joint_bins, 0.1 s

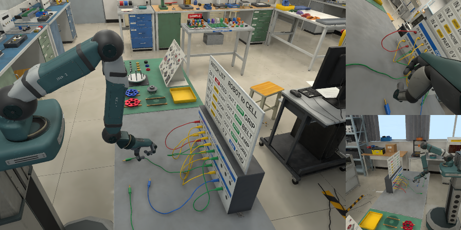R joints -1 58 135 -58 -14, 468 12 111, 16 -14 -98, 97 20 14, 15, tips 17 26 107, 17 68 108, 6 43 74. Torso joints 822. Base. Camera 333 -722 889, 27 77 -58, 95 -32 1

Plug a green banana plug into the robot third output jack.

118 137 128 114 107 40 128 128 128 128 128 128 128 128 128 128 128 128 128
